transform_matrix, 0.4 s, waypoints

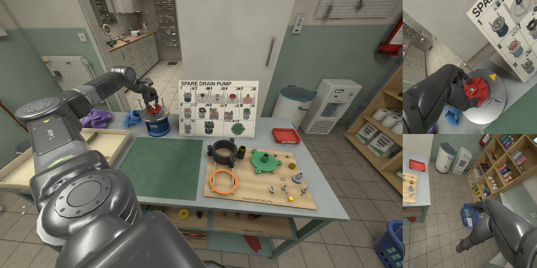R 375 -332 449, 0 0 -100, 100 0 0, 96, tips 15 -12 123, 21 106 124, 4 106 125, -13 107 122, -28 104 102. L 364 740 163, 0 -3 -100, -89 -45 2, 28, tips 14 -17 124, 15 -78 125, 7 -43 69, -10 -41 61, -22 -40 55. Base. Head 45 40. Camera 62 61 564, 52 54 -66, 71 -71 -2
right matrix: -0.001 1.000 0.002 0.375 1.000 0.001 0.002 -0.332 0.002 0.002 -1.000 0.449; gripper: 0.096; thumb: 0.015 -0.012 0.123; index: 0.021 0.106 0.124; middle: 0.004 0.106 0.125; ring: -0.013 0.107 0.122; little: -0.028 0.104 0.102
left matrix: 0.448 -0.894 -0.004 0.364 -0.894 -0.448 -0.028 0.740 0.023 0.016 -1.000 0.163; gripper: 0.028; thumb: 0.014 -0.017 0.124; index: 0.015 -0.078 0.125; middle: 0.007 -0.043 0.069; ring: -0.010 -0.041 0.061; little: -0.022 -0.040 0.055
base: 0.000 0.000 0.000
head: 0.787 0.699

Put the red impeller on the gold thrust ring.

right matrix: 0.000 1.000 -0.002 0.375 1.000 0.000 0.002 -0.332 0.002 -0.002 -1.000 0.449
left matrix: 0.442 -0.897 0.000 0.363 -0.897 -0.442 -0.024 0.739 0.021 0.011 -1.000 0.165; gripper: 0.029; thumb: 0.015 -0.018 0.124; index: 0.015 -0.080 0.126; middle: 0.007 -0.044 0.074; ring: -0.010 -0.041 0.066; little: -0.022 -0.039 0.059
